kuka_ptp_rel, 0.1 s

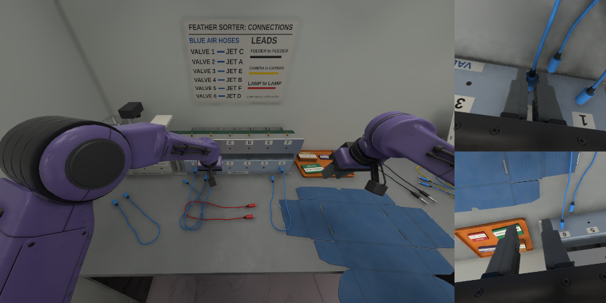R joints 140 78 64 119 -50 -107 73, 471 -332 201, 37 1 -93, -1 100 0, 30. L joints 139 -11 19 87 -17 -35 50, 618 68 58, 42 0 -91, -1 100 0, 13. Torso joints 603. Base. Head 0 38. Camera 136 0 552, 79 0 -62, 0 -100 0

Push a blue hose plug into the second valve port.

L: PTP_REL {A1 -0.02, A2 0.05, A3 0.02, A4 -0.13, A5 0.04, A6 -0.14, A7 -0.03}
L: GRIP(0.0)
